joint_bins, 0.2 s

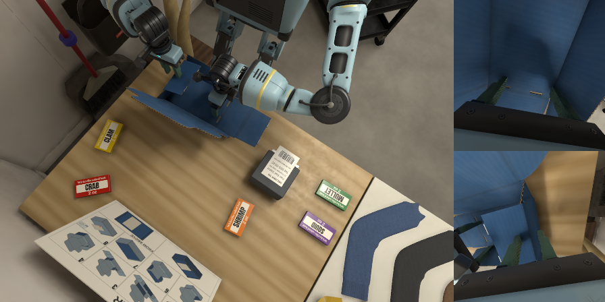R joints 55 34 -55 125 58 -102 72, 345 -113 899, 1 17 -98, 0 -98 -17, 34. L joints 80 26 -98 114 60 -83 1, 331 68 823, 1 0 -100, -100 1 -1, 88. Torso joints 481. Base. Camera 742 265 1766, -27 -10 -96, -48 88 4

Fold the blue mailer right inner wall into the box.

128 129 128 128 129 131 121 79 126 128 129 130 128 126 135 205 128 128 128 128
